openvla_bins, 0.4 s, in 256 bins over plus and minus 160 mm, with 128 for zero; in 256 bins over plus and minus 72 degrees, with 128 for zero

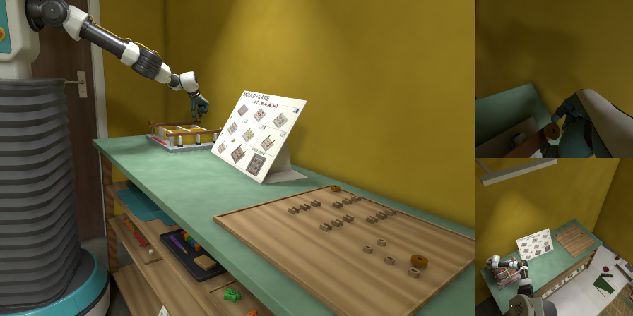R -210 -210 1638, -5 96 26, 42 -22 88, 21, tips 15 22 124, 15 72 126, 6 43 73, -10 41 64, -22 39 58. Base. Camera 1126, 5 -96 -27

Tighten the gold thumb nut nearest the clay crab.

129 128 128 130 88 116 56 128 128 128 128 128 128 128 128 129 128 127 130 129 128 129 128 128 128
